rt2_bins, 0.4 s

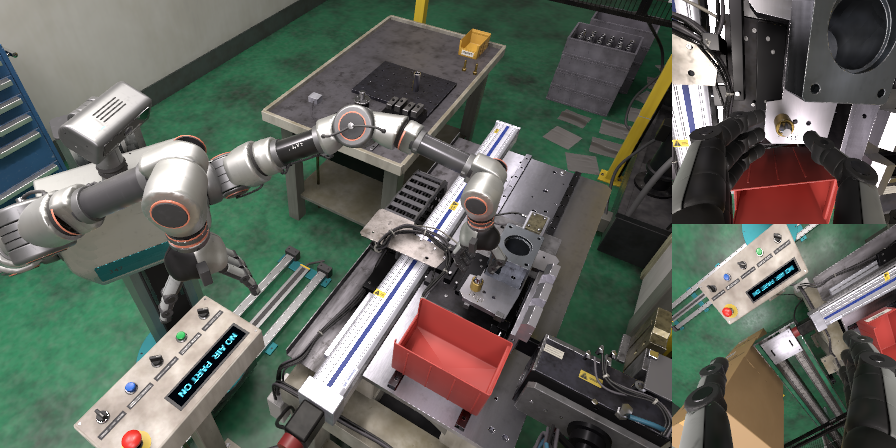R 544 70 466, 0 0 -100, 0 100 0, 126, tips 0 -75 145, 23 74 147, 0 74 147, -23 74 147. L 582 708 199, 12 14 -98, 87 45 18, 43, tips 0 31 145, 23 -30 147, 0 -30 147, -23 -30 147. Base. Camera 1055 23 1140, -60 34 -73, 50 87 0

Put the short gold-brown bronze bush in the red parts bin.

0 128 128 128 128 128 128 0 128 128 128 128 128 128 128 128 128 128 128 128 131 127 123 128 128 128 166 128 128 128 128 128 128 128 128 128 128 128 128 128 128 128
